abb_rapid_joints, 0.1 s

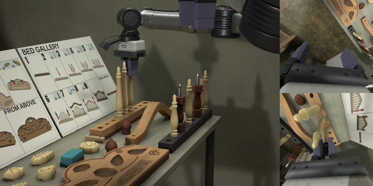R joints 73 74 -68 77 85 -95 -38, 491 -611 171, 0 1 -100, 64 -77 -1, 14. L joints 95 2 -65 89 96 -115 90, 442 -77 364, 0 0 -100, 0 -100 0, 94. Torso joints 340. Base. Camera 729 793 419, -18 -96 -22, -98 19 -1
T_ROB_R: MoveAbsJ [73.3,74.4,-68.3,76.6,84.8,-94.6,-38.3], vmax, fine, tool0;
T_ROB_R: g_MoveTo 13.8;
T_ROB_L: MoveAbsJ [95.4,1.7,-65.0,89.4,95.7,-115.1,90.2], vmax, fine, tool0;
T_ROB_L: g_MoveTo 94.0;
Set_torso [339.8];
Set_base [0.0,0.0,0.0];

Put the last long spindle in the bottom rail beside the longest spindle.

T_ROB_R: MoveAbsJ [73.2,74.4,-68.3,76.7,84.8,-94.5,-38.3], vmax, fine, tool0;
T_ROB_R: g_MoveTo 35.8;
